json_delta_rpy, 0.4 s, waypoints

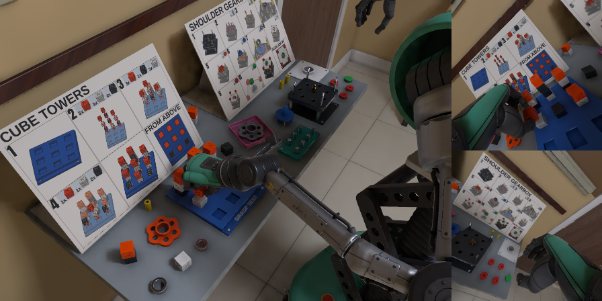R 431 -172 1034, 10 2 -100, 97 22 10, 40, tips 15 19 124, 21 74 125, 4 74 125, -12 75 122, -27 77 109. L 322 477 876, 22 9 -97, -91 -33 -24, 11, tips 15 -28 124, 15 -63 125, 7 -45 63, -10 -43 55, -22 -42 51. Camera -134 738 1519, 57 -41 -71, -58 -82 1

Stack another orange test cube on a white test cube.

{"right": {"position": {"x": 0.6, "y": -0.3, "z": -0.5}, "thumb": {"thumb_x": 0.3, "thumb_y": -0.5, "thumb_z": -0.2}, "index": {"index_x": 0.0, "index_y": 0.2, "index_z": 0.0}, "middle": {"middle_x": 0.0, "middle_y": 0.2, "middle_z": 0.1}, "ring": {"ring_x": 0.0, "ring_y": -0.2, "ring_z": 0.0}, "little": {"little_x": 0.1, "little_y": -0.2, "little_z": 0.0}}, "left": {"position": {"x": 1.6, "y": -1.2, "z": -14.0}, "rotation": {"roll": -0.3, "pitch": -0.5, "yaw": -1.7}, "grip": 0.00, "thumb": {"thumb_x": 1.2, "thumb_y": -14.9, "thumb_z": -3.9}, "index": {"index_x": 1.8, "index_y": 12.0, "index_z": -3.6}, "middle": {"middle_x": 0.0, "middle_y": 0.5, "middle_z": 0.3}, "ring": {"ring_x": -0.3, "ring_y": 0.5, "ring_z": 0.1}, "little": {"little_x": 0.7, "little_y": 0.9, "little_z": 0.7}}}
